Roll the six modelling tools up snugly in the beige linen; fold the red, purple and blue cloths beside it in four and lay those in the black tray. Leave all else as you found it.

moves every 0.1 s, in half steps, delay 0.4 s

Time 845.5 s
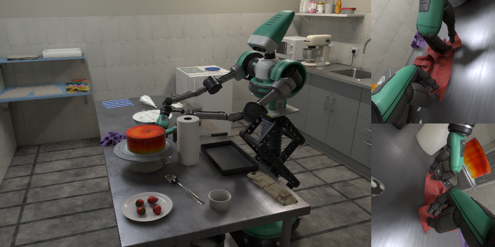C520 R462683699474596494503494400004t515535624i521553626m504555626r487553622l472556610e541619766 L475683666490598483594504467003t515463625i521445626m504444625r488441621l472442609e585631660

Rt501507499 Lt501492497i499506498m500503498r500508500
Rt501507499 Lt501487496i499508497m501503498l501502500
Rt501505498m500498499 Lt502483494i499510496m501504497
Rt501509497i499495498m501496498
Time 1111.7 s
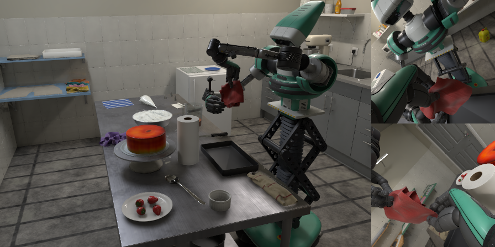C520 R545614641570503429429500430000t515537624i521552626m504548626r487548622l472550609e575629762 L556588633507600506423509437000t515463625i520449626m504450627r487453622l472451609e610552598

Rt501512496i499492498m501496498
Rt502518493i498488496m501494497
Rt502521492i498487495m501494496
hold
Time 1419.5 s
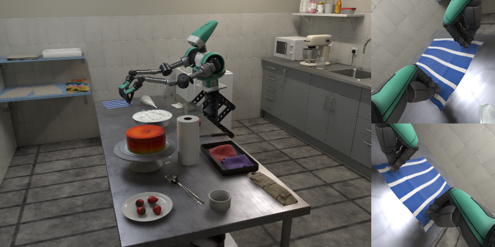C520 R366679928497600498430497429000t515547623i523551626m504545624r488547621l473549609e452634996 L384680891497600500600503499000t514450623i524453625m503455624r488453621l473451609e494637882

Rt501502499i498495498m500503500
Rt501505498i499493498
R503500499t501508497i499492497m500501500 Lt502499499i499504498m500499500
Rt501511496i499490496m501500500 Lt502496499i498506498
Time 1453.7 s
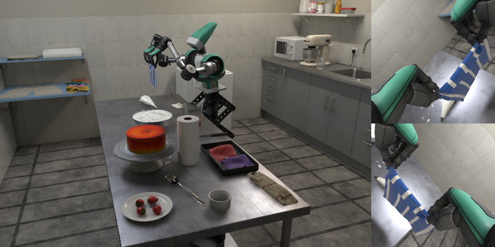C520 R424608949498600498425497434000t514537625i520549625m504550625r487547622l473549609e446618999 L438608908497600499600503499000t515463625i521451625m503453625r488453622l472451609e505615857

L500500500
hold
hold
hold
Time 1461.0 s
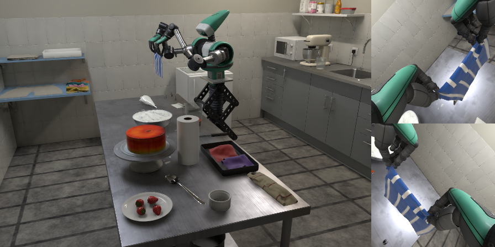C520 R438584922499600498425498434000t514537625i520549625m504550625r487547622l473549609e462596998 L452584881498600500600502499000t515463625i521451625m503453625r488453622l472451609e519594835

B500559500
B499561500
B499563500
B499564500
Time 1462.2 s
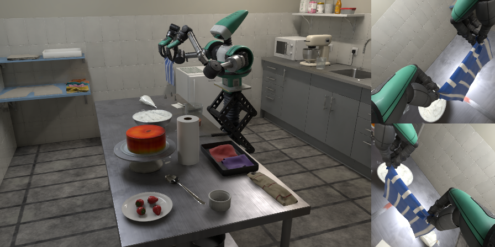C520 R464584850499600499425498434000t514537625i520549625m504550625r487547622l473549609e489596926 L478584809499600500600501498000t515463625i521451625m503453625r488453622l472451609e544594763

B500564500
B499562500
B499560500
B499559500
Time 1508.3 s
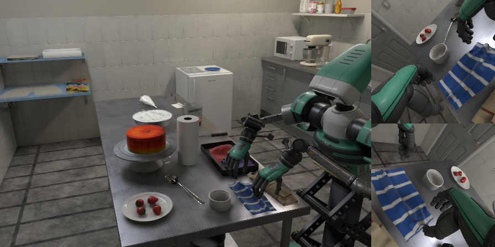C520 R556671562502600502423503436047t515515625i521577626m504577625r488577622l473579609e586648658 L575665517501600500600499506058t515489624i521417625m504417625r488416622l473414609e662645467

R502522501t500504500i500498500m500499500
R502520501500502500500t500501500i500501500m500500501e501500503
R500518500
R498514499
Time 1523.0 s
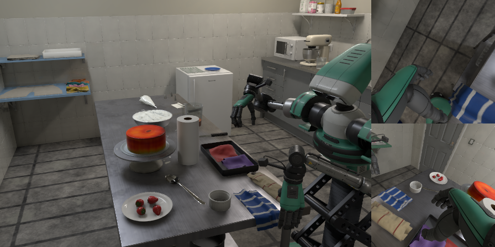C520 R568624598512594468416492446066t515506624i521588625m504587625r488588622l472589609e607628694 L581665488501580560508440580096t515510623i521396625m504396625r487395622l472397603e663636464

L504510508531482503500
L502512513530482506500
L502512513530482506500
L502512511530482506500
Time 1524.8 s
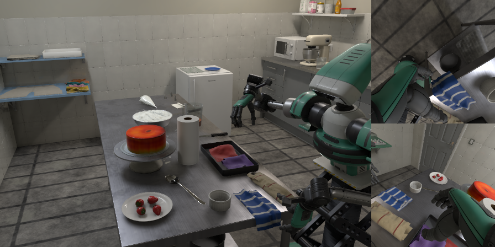C520 R568624598512594468416492446066t515506624i521588625m504587625r488588622l472589609e607628694 L582670493469535589489406533096t515510623i521396625m504396625r487395622l472397603e679643462

R496558499e493556502 L498556499e497568497
R500550500e491554501 L500552500e498564495
R502546501e488554498 L502546501e496562494
R502542501e488554498 L502540501e498558495
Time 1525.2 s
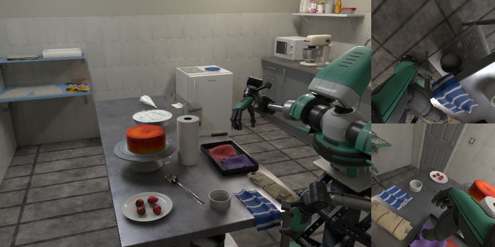C520 R567631598513594468416493446066t515506624i521588625m504587625r488588622l472589609e606636694 L582676493469535589488406532096t515510623i521396625m504396625r487395622l472397603e677654462

R502538501e488550498 L500536500e496554494
R504530501e485548495 L500528500e496550492
R506516502499500502500e477546492 L502516501499500502500e495548492
R506502502 L502500501e498528495
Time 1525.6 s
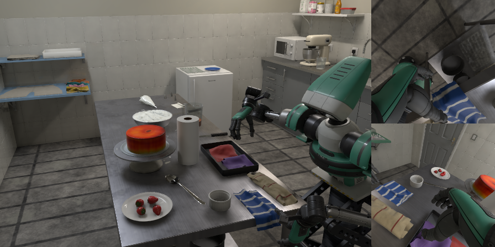C520 R567642598513594468416493446066t515506624i521588625m504587625r488588622l472589609e604648694 L582688493470535589487406532096t515510623i521396625m504396625r487395622l472397603e677667461

hold
hold
hold
L500504500
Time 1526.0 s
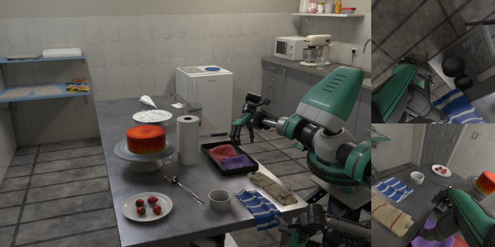C520 R568647598512594468416492446066t515506624i521588625m504587625r488588622l472589609e600657692 L582693493469535588488406533096t515510623i521396625m504396625r487395622l472397603e676676460

R498502499
hold
hold
hold
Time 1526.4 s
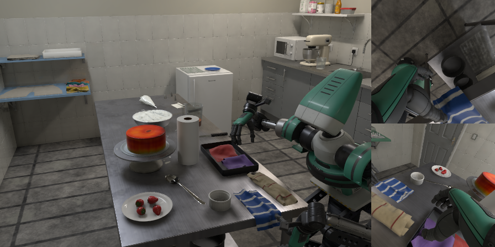C520 R568647598512594467416492446066t515506624i521588625m504587625r488588622l472589609e601656693 L582692493469535588488406533096t515510623i521396625m504396625r487395622l472397603e676675460

hold
hold
hold
hold
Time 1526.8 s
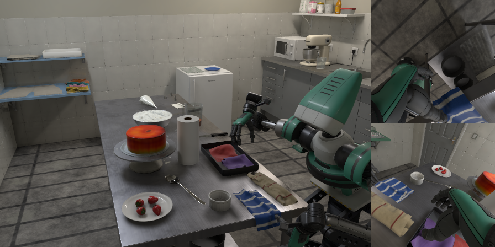C520 R568647598512594467416492446066t515506624i521588625m504587625r488588622l472589609e601656692 L582692493469535589488406533096t515510623i521396625m504396625r487395622l472397603e676675460

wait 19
L497500508
L494502517
L490504528
L489506536502500501500
L486506538
L486506538
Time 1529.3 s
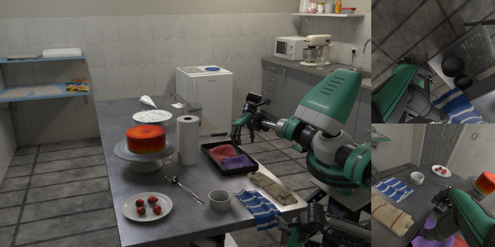C520 R568647598512594467416492446066t515506624i521588625m504587625r488588622l472589609e601656692 L581692495469535588488406533096t515510623i521396625m504396625r487395622l472397603e675676460

L487506536
L489506536
L489502536
L489498536
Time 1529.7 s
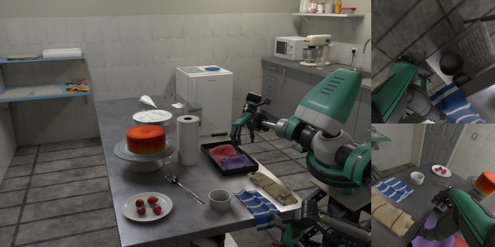C520 R568647598512594467416492446066t515506624i521588625m504587625r488588622l472589609e601656692 L578694502469534589489406532096t515510623i521396625m504396625r487395622l472397603e672679461

L489500536
L489500536
L490498535
L488498532
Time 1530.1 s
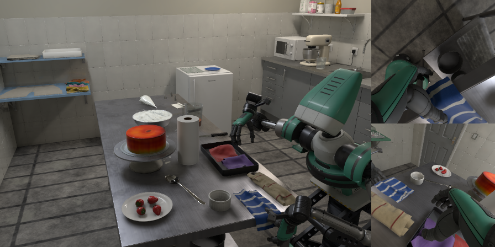C520 R568647598512594467416492446066t515506624i521588625m504587625r488588622l472589609e601656692 L576694510469534589489406532096t515510623i521396625m504396625r487395622l472397603e668681463

L491494524
L495488513
L501480504
L500478500
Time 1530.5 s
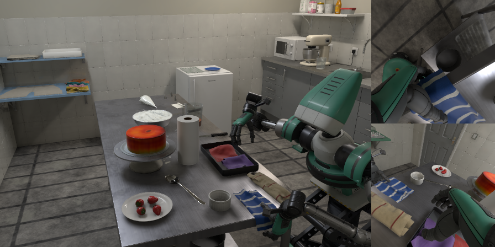C520 R568647598512594467416492446066t515506624i521588625m504587625r488588622l472589609e601656692 L574694517469534589488406532096t515510623i521396625m504396625r487395622l472397603e664683465

L501478498
L501480496
L503486491
L505492485
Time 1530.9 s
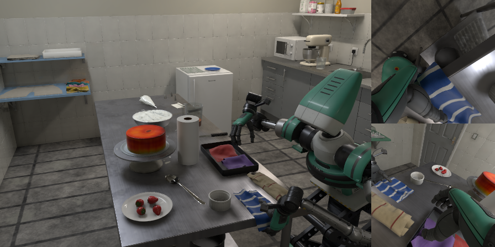C520 R568647598512594467416492446066t515506624i521588625m504587625r488588622l472589609e601656692 L573691519469534589489406532096t515510623i521396625m504396625r487395622l472397603e662682465

L506496483
L506496483
L505496485
L505496485
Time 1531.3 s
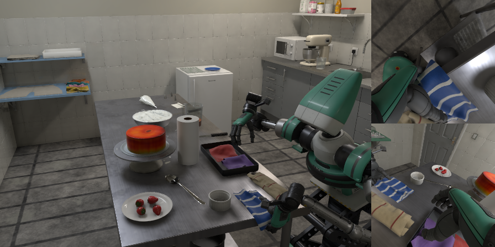C520 R568647598512594467416492446066t515506624i521588625m504587625r488588622l472589609e601656692 L573688517469534589488406532096t515510623i521396625m504396625r487395622l472397603e662681465

L505494485
L505492485
L505488487
L502486488
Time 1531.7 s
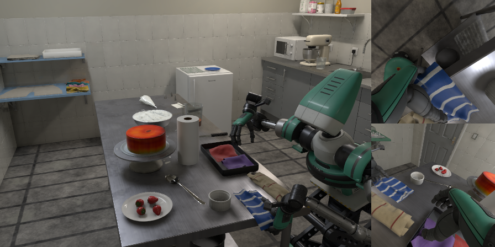C520 R568647598512594467416492446066t515506624i521588625m504587625r488588622l472589609e601656692 L575687513469534589488406532096t515510623i521396625m504396625r487395622l472397603e663680464

L502484488
L504486489
L503488491
L502492494
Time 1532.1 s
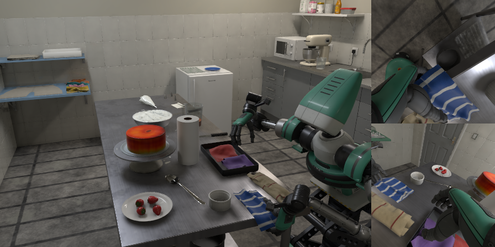C520 R568647598512594467416492446066t515506624i521588625m504587625r488588622l472589609e601656692 L575685510469534589489406532096t515510623i521396625m504396625r487395622l472397603e664679463

hold
L502498501
hold
hold
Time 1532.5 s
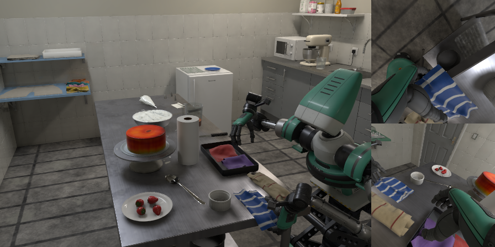C520 R568647598512594467416492446066t515506624i521588625m504587625r488588622l472589609e601656692 L576683509469534589488406532096t515510623i521396625m504396625r487395622l472397603e664678462

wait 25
L502500494t500494501i500504501m500503500r500501500l500502501
L503502491t500488501i500511501m500509500r500507500l500506503
L504502489t500485501i500514500m500513500r500511500l500508504
L503502491t500487500i500511499m500513500r500510499
L504504489t500488500i500510500m500513500r500510499l501507503
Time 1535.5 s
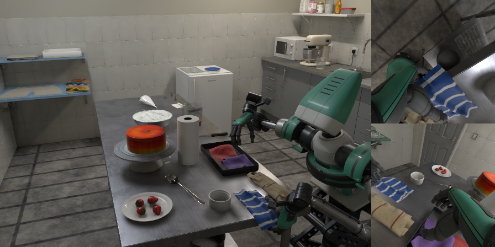C520 R568647598512594467416492446066t515506624i521588625m504587625r488588622l472589609e601656692 L576683509469534589489406532096t515510623i521396625m504396625r487395622l472397603e665678462

L504504489t500487500i500512500m500512500r500511500l501510502
L504504489t500492500i500512500m500512500r500513500l500511502
L503502491t500495500i500505500m500505500r500512500l500511500
Lt500498500i500503500m500504500r500505500l500505500
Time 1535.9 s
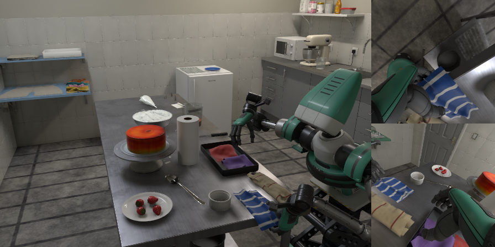C520 R568647598512594467416492446066t515506624i521588625m504587625r488588622l472589609e601656692 L577683506469534589489406532067t515493624i521412625m504410625r488407622l472405607e666678462

L501500498t501497500m500499500r500506500l500507500
Lt501500500m500502500r500502500l500502500
Lt500498500i500502500m500501500r500505500l500505500
Lt500492499i500505500m500503500r500505500l500505500
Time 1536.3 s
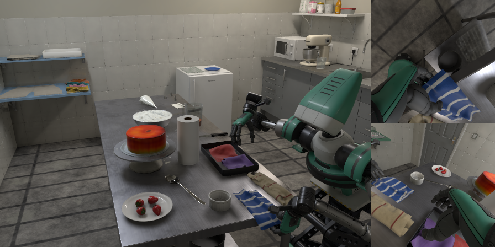C520 R568647598512594467416492446066t515506624i521588625m504587625r488588622l472589609e601656692 L578684504469534589489406532046t515483624i521423625m504422625r488421621l473419609e668677462

Lt500498500i500501500m500500501r500502500l500502500
L501498496i500501500m500501500r500501500l500501500
L505498493t500497500i500505500m500505500r500505500l500505500
L505498491t500496500i500505500r500505500l500505500
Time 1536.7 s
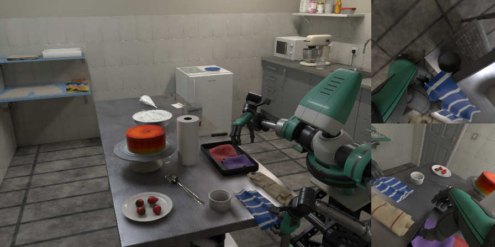C520 R568647598512594467416492446066t515506624i521588625m504587625r488588622l472589609e601656692 L578684504469534589488406532040t515480624i521426625m504424625r488427621l473425609e668677462

L505498493i500505500m500505500r500505500l500505500
Lt500496500i500505500m500505500r500505500l500505500
Lm500505500r500505500l500505500
Lt500496500i500505500m500505500r500505500l500505500
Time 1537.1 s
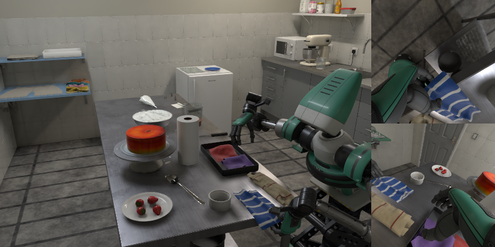C520 R568647598512594467416492446066t515506624i521588625m504587625r488588622l472589609e601656692 L578684503469534589489406532032t515476624i521431625m504428625r488432622l472430609e668677461

Lt500496500i500505500m500505500r500505500l500505500
Lt500496500i500505500m500505500r500505500l500505500
Lt500496500i500505500m500505500r500505500l500505500
Lt499496500i500505500m500505500r500505500l500505500
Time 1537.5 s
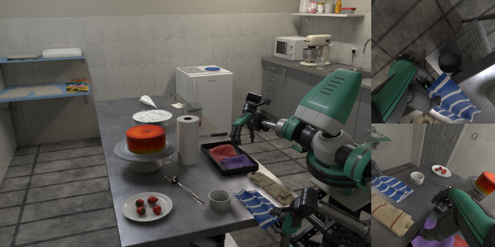C520 R568647598512594467416492446066t515506624i521588625m504587625r488588622l472589609e601656692 L578684502469534589489406532022t515472624i521436625m504434625r488437622l472436609e669677461

Lt499496500i500505500m500505500r500505500l500505500
Lt500496500i500505500m500505500r500505500l500505500
Lt500496500i500506500m500505500r500505500l500506500
Lt500495500i500506500m500505500r500505500l500506500
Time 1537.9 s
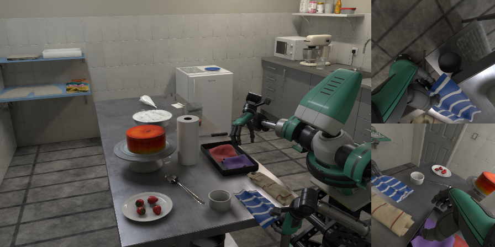C520 R568647598512594467416492446066t515506624i521588625m504587625r488588622l472589609e601656692 L578684502469534589488406532011t515467624i521442626m504441625r488443622l472442609e669677461

Lt500495500i500506499m500505500r500505500
Lt500495500i500505498m500505500
Lt500493500m500506500
Lt500493499i499504499m500501499
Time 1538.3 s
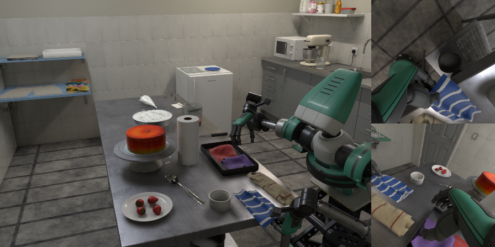C520 R568647598512594467416492446066t515506624i521588625m504587625r488588622l472589609e601656692 L578684502469534589488406532000t515463625i521448626m504447626r488450622l472450610e669677461

Lt501486495i499508497m500503497
Lt502478491i498513495m500506496
Lt503475490i498515494m501507497
Lt503476490
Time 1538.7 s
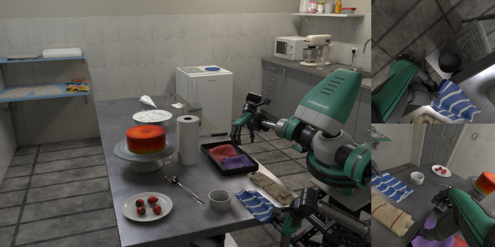C520 R568647598512594467416492446066t515506624i521588625m504587625r488588622l472589609e601656692 L578684502469534589489406532000t514462626i522449626m504450627r488453622l472451609e669677461

hold
Lm500506497
hold
hold
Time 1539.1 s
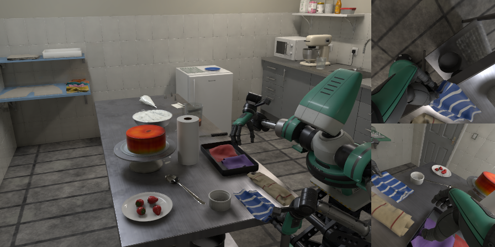C520 R568647598512594467416492446066t515506624i521588625m504587625r488588622l472589609e601656692 L578684502469534589488406532000t515462625i523450626m504451626r488453622l472451609e669677461

Lt502475490
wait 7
L502496501
L501492503498500499500
L501486504
L499482504496500499500
L499478504496500501500
L500474506494500498500
L499472508494500498500
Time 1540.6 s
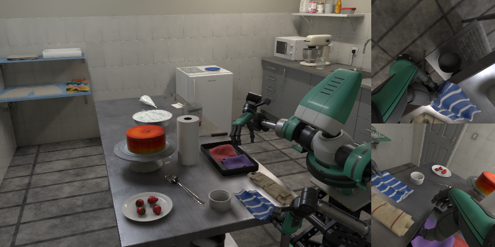C520 R568647598512594467416492446066t515506624i521588625m504587625r488588622l472589609e601656692 L578683503469535588488406533000t515462625i523451625m504452625r488453622l472451609e668676461

L499470508494500498500
L499470508494500498500e484478496
L498468510494502498500e486466493
L496466511492502499500e484462492
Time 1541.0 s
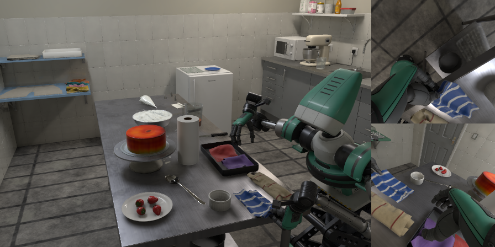C520 R568647598512594467416492446066t515506624i521588625m504587625r488588622l472589609e601656692 L578678504469538587487408536000t515462625i523451625m504452625r488453622l472451609e664675461

L495464515491502497500e476462496
L491460518489504496500e468460499
L491456520488504498500e463456502
L492454523486504497500e463456503
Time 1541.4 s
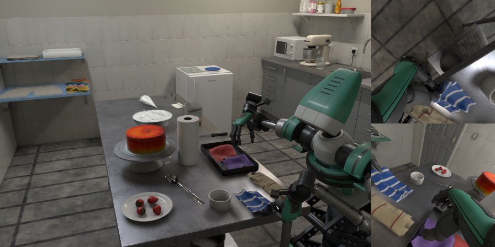C520 R568647598512594468416492446066t515506624i521588625m504587625r488588622l472589609e601656693 L578671506471543585486410541000t515462625i523450625m504452625r488453622l472451609e661669460

L494454523487504495500e461454507
L494452523487506495500e462450510
L493454525486506497500e464448512
L493454525486506497500e465446515
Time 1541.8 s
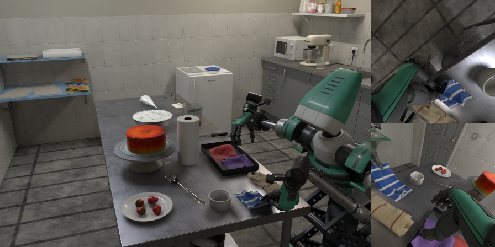C520 R568647598512594468416492446066t515506624i521588625m504587625r488588622l472589609e601656692 L576664509473550582485414548000t515462625i523450625m504452625r488453622l472451609e654660460

L492454523484506496500e466444517
L494452521484508496500e467442520
L494452521484510498500e470438523
L495450519482512498500e478430524
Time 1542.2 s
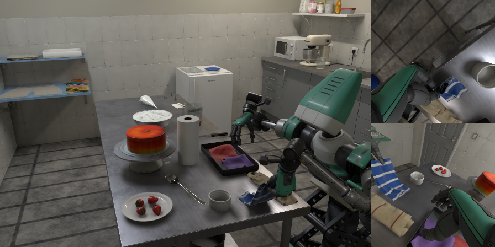C520 R568647598512594468416492446066t515506624i521588625m504587625r488588622l472589609e601656693 L575655514478559578485419557000t515462625i523450625m504452625r488453622l472451609e646649463

L496448518480514497500e489418526
L498448518480514497500e497412531
Re500500500 L498446516479514499500e502408535
L498448516479516499500e505412540
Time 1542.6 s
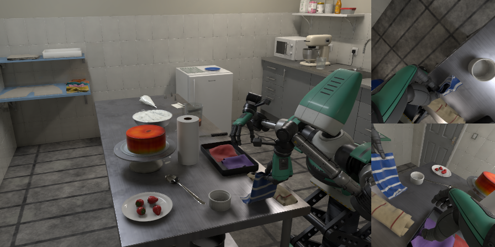C520 R568647598512594468416492446066t515506624i521588625m504587625r488588622l472589609e601656693 L574645518485568571487427567000t515462625i523450626m504452625r488453622l472451609e640636467

L497452514481514499500e505418544
L497454514483512500500e508428543
L500462511485510499500e507444539
L501472509490508498500e505460532
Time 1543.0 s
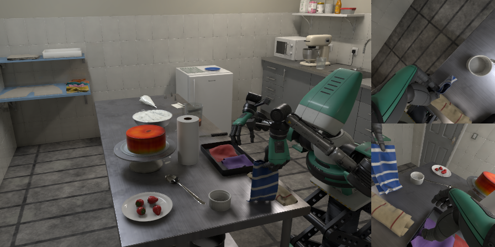C520 R568647598512594467416492446066t515506624i521588625m504587625r488588622l472589609e601656693 L573635521493579561493438579000t515462625i523450626m504452625r488453622l472451609e640618474

L501482504492504499500e503474520
L499492502496502501500e500488511
hold
hold
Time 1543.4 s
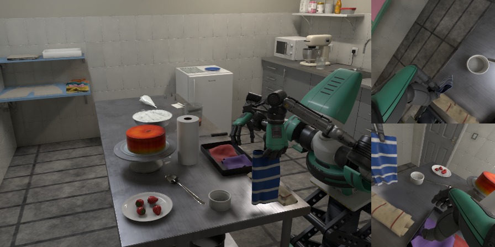C520 R568647598512594467416492446066t515506624i521588625m504587625r488588622l472589609e601656692 L573627523499585552500448585000t515462625i523450626m504452625r488453622l472451609e641605483

hold
hold
hold
hold
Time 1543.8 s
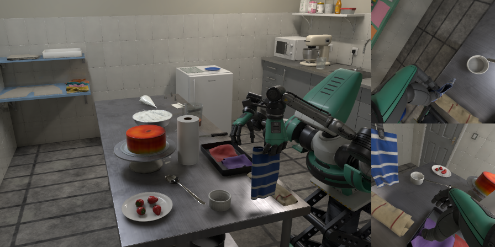C520 R568647598512594467416492446066t515506624i521588625m504587625r488588622l472589609e601656692 L573625524500587550501450587000t515462625i523450626m504452625r488453622l472451609e642604484

hold
hold
hold
hold
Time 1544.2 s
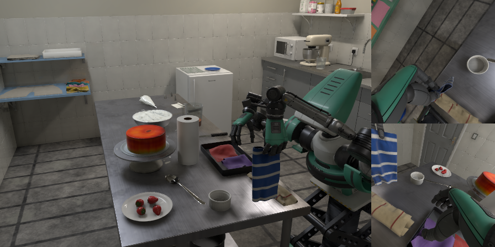C520 R568647598512594467416492446066t515506624i521588625m504587625r488588622l472589609e601656693 L573625524500587550501450587000t515462625i523450626m504452625r488453622l472451609e642604484

hold
hold
hold
hold
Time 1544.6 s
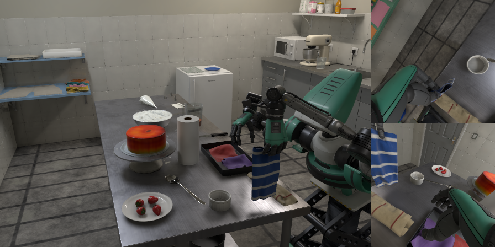C520 R568647598512594467416492446066t515506624i521588625m504587625r488588622l472589609e601656693 L573625524500587550501450587000t515462625i523450626m504452625r488453622l472451609e642604484

hold
hold
hold
hold
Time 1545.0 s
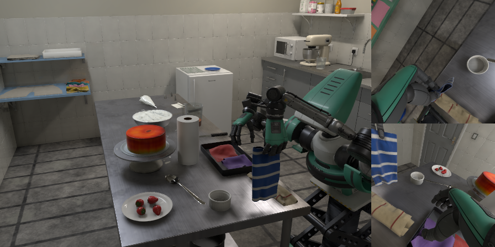C520 R568647598512594467416492446066t515506624i521588625m504587625r488588622l472589609e601656693 L573625524500587550501450587000t515462625i523450626m504452625r488453622l472451609e642604484

R502496501 L502496501
R504484501e504488501 L506482502e506484502
R504466501499500502500e508470501 L508464503e509466505
R506448502e511452500 L509446503499500502500e512452509
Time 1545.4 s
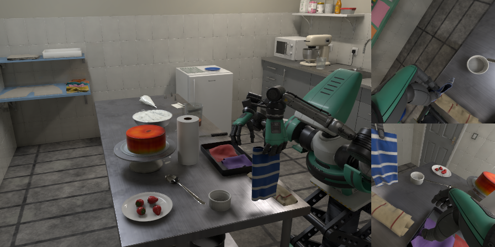C520 R568647598512594467416492446066t515506624i521588625m504587625r488588622l472589609e601656693 L573625524500587550501450587000t515462625i523450626m504452625r488453622l472451609e642604484

R506442500e502452494 L508442503e507452511
R503444499e501454492 L502446501e504454512
R498452499e506456496 L496456499e505456510
R496458499e510458497 L496460499e505458510
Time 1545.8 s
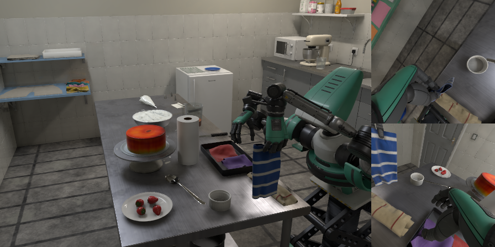C520 R568642598512594467416491446066t515506624i521588625m504587625r488588622l472589609e602650692 L574620524500587550501450587000t515462625i523450626m504452625r488453622l472451609e643598485

R498460499e508458496 L498458499e505458510
R498462499e508462496 L498462499e503460510
R498474499e515464501 L496476499e505464504
R496492499501500498500e512478502 L494494498501500498500e502480501
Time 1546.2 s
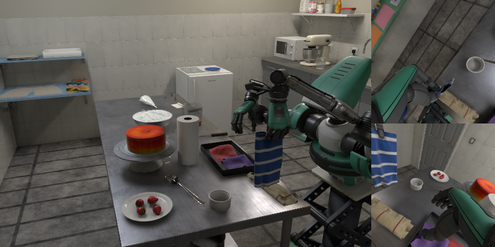C520 R569630599512594467416491446066t515506624i521588625m504587625r488588622l472589609e602641691 L574609524500587550501450587000t515462625i523450626m504452625r488453622l472451609e644588488

hold
hold
R498498499
hold
